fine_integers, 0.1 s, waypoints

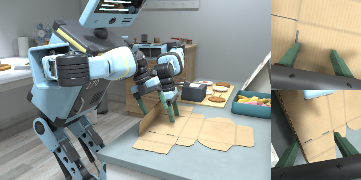R 478 -135 87, 43 4 -90, 90 7 43, 81. L 511 5 17, 27 2 -96, 8 -100 0, 70. Base. Camera 876 -1068 447, -45 85 -27, 89 47 1
47815,-13527,8717,19023,20679,4711,8054,51124,466,1688,-31000,-1304,-4274,6983,0,0,0

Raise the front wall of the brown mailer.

48914,-13536,8409,19146,20603,4552,8023,51034,564,593,-31076,-1064,-4078,7000,41,10,4
